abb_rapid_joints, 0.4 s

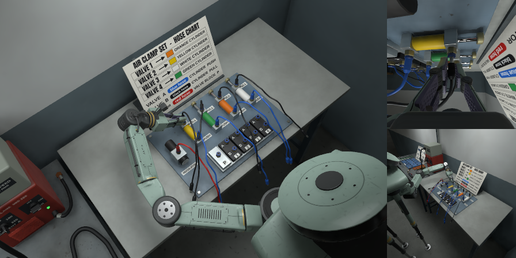R joints -49 91 81 74 -139 -87 -104, 776 -62 949, -20 -76 -62, 97 -26 0, 13. Torso joints 618. Base. Camera 134 390 2236, 38 -31 -87, -69 -72 -5
MoveAbsJ [-48.7,91.0,81.3,74.4,-139.3,-87.0,-103.7], vmax, fine, tool0;
g_MoveTo 13.5;
Set_torso [618.4];
Set_base [0.0,0.0,0.0];

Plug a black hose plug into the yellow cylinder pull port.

MoveAbsJ [-48.8,90.2,81.7,74.7,-138.7,-86.6,-103.3], vmax, fine, tool0;
g_MoveTo 0.0;
Set_base [0.0,-0.2,0.0];
